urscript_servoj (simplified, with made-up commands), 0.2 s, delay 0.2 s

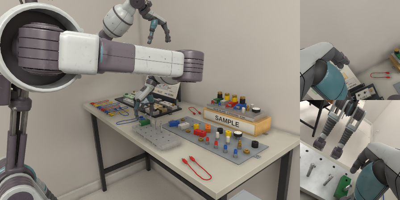R joints 92 15 -96 83 -65 89 74, 557 91 937, 0 0 -100, -99 13 0, 43, tips 22 15 153, 22 101 155, 8 54 92. L joints 91 35 -45 102 52 -105 45, 752 159 1325, 0 0 -100, -100 0 0, 119, tips 22 14 152, 30 -130 154, 6 -130 154. Torso joints 534. Camera -126 -869 1372, 58 76 -29, 78 -62 -7
right: servoj([1.6112, 0.2571, -1.6692, 1.4516, -1.1326, 1.5608, 1.2854])
right: rq_move(163)
right: set_thumb([0.022, 0.015, 0.153])
right: set_index([0.022, 0.101, 0.155])
right: set_middle([0.008, 0.054, 0.092])
left: servoj([1.5859, 0.6122, -0.7794, 1.7770, 0.9104, -1.8324, 0.7821])
left: rq_move(0)
left: set_thumb([0.022, 0.014, 0.152])
left: set_index([0.030, -0.130, 0.154])
left: set_middle([0.006, -0.130, 0.154])
set_torso([0.534])

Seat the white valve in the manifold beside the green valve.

right: servoj([1.6593, 0.3144, -1.6400, 1.3885, -1.0989, 1.6607, 1.1959])
right: rq_move(162)
right: set_index([0.022, 0.102, 0.155])
left: servoj([1.5858, 0.6113, -0.7804, 1.7749, 0.9096, -1.8316, 0.7813])
